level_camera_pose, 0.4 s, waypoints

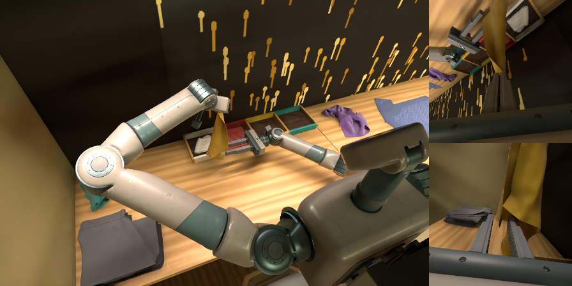R 47 908 803, -93 -5 -35, -35 0 93, 29. L 10 665 796, 21 74 64, -95 0 31, 1. Base. Camera 1097, -1 73 68, 100 1 0
R512727451407495465465500593029 L502666449521574564405500531001 B500500500

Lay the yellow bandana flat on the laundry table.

R512727451407495465465500593000 L502666449521574564405500531000
